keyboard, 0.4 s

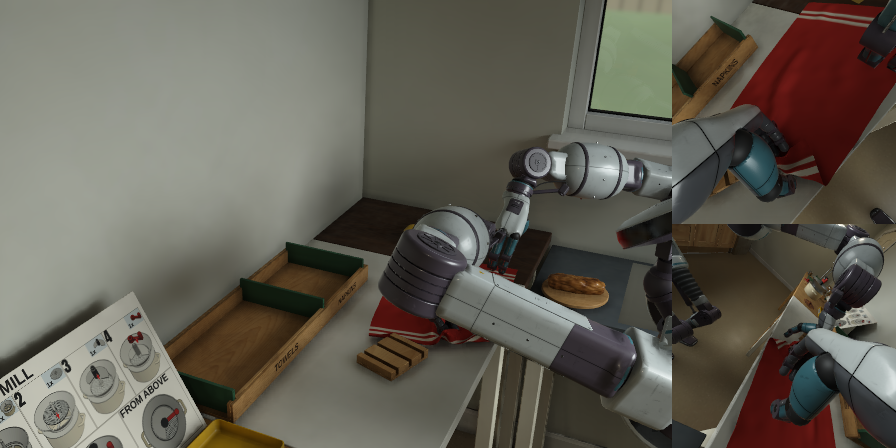R 432 845 1686, -13 99 6, -46 0 -89, 44, tips 22 25 153, 30 90 154, 6 90 155. L 310 928 1504, 31 91 -29, 67 -42 -61, 43, tips 21 -26 153, 30 -90 155, 6 -91 154. Base. Camera 1803, 1 41 91, 100 -1 0

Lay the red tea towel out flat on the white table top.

L> d2 s21 e14 x1
